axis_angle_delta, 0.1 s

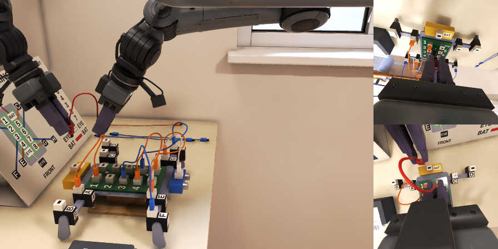R 315 277 180, 6 48 -87, 99 -13 0, 13. L 302 356 187, -7 -51 -86, 99 -13 0, 13. Base. Camera -451 97 504, 92 -2 -38, -2 -100 0

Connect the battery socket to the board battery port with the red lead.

right position: 0.4 -0.1 0.1; rotation: -0.08 -0.80 0.59 0.1; gripper: 0.0
left position: 0.4 -0.1 0.1; rotation: -0.01 0.02 -1.00 0.5; gripper: 0.0
base: 0.3 0.0 -0.1
